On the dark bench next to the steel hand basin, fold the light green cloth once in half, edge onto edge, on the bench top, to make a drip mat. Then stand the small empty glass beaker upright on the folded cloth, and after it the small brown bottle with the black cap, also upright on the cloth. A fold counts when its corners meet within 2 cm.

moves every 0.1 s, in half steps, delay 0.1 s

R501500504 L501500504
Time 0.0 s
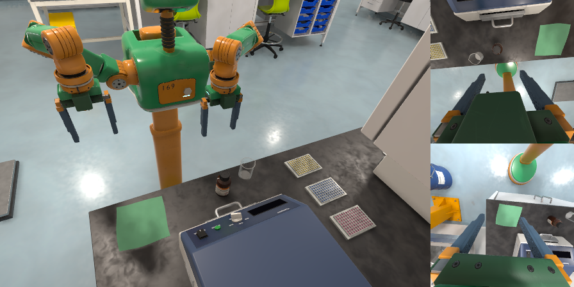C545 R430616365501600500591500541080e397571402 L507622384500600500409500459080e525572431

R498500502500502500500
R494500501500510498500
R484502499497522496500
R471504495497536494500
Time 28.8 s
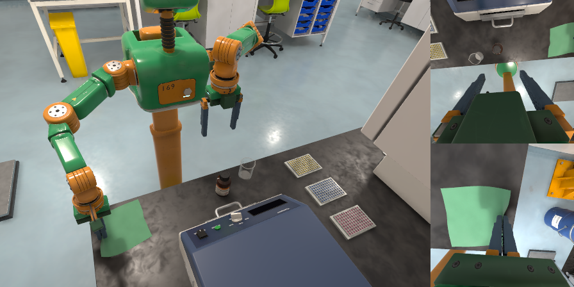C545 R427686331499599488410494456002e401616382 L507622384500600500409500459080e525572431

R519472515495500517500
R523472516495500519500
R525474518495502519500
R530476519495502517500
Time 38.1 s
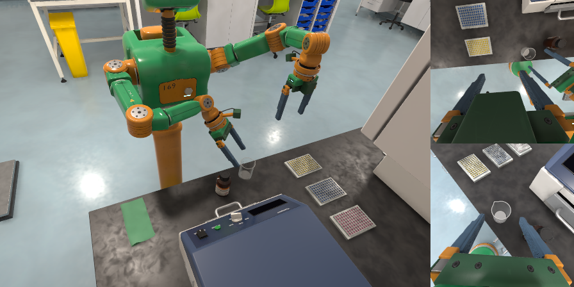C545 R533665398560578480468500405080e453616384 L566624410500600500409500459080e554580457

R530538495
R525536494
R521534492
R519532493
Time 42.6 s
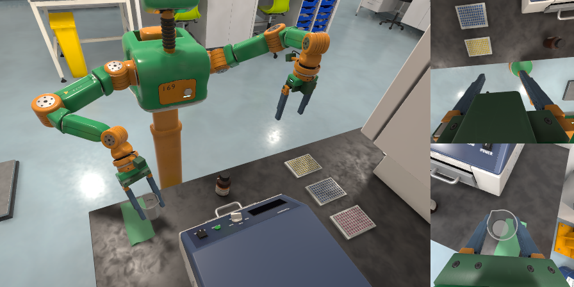C545 R462667340542578453425501434051e391614389 L565624410500600500409500459080e553580457

R472544476498508500500
R493538495498504500500
R500522502
R501506504
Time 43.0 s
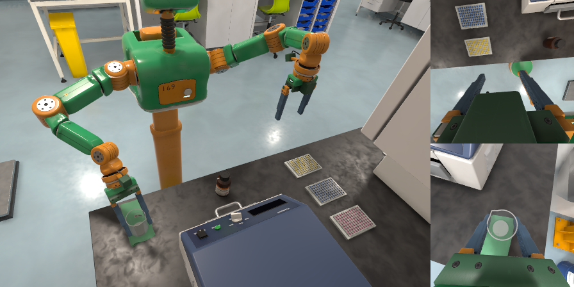C545 R455677333539577450421500439051e390617390 L565624409500600500409500459080e553580457

hold
hold
hold
R500504500
R502508502
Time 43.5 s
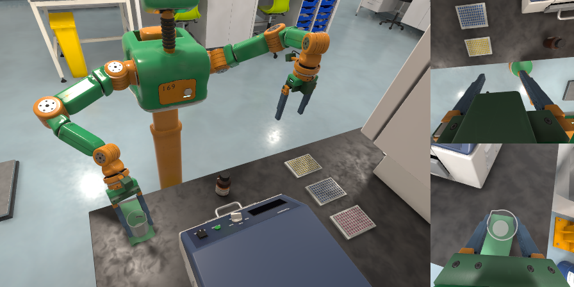C545 R456678334538577450420500439051e390618390 L565624410500600500409500459080e553580457

R503510504
R501510504
R498500502
hold
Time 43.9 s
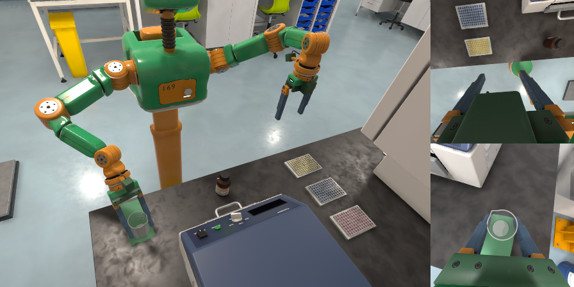C545 R456679334538577449420500439051e391618389 L565624410500600500409500459080e553580457

R500500500
hold
hold
hold
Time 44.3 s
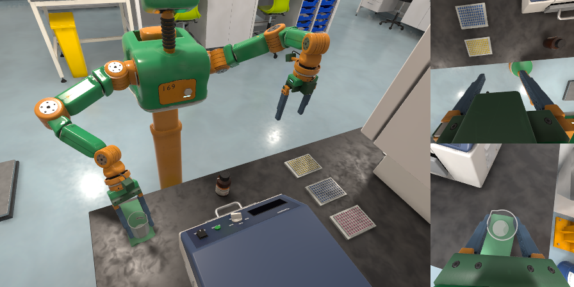C545 R456679334538577450420500439051e391618389 L566624409500600500409500459080e553580457

R500500502500500500517
hold
hold
hold
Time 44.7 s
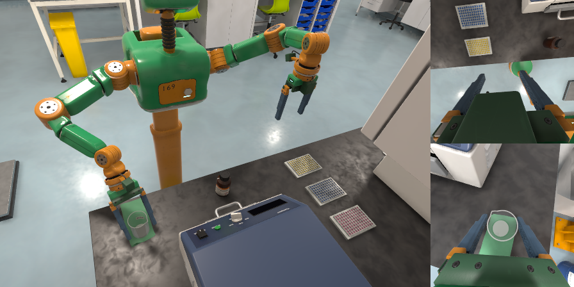C545 R456679334538577450420500439068e391618389 L565624410500600500409500459080e553580457

hold
R493488509
R487472518500500500503
R482452525
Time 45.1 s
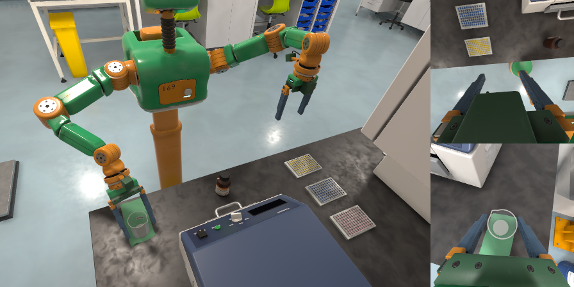C545 R455677335538577450420500439068e390618390 L566624409500600500409500459080e553580457

R479436530500500500508
R482424536
R490416540502498502500
R519428543503494504500
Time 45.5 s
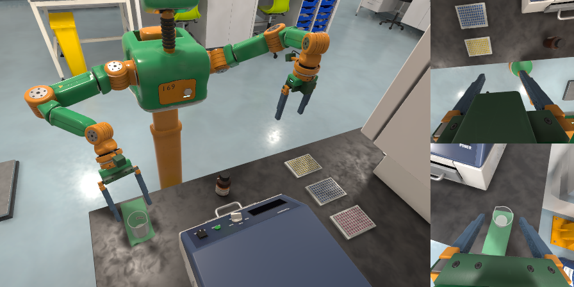C545 R451662341538577449420500440079e384613395 L565624410500600500409500459080e553580457

R559454547505490507500
R584472551510486509500
R592480552510482511500e577488436
R592486554510478512500e588482445 Le500498500
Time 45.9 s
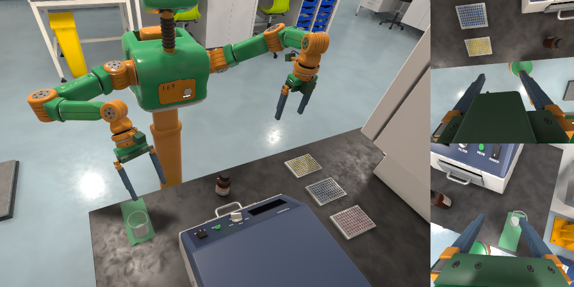C545 R465653352538582457425499433079e390611389 L565624409500600500409501459080e553580456

R590494556512478512500
R590502556512480510500
R590510556510482509500
R588518552509484507500
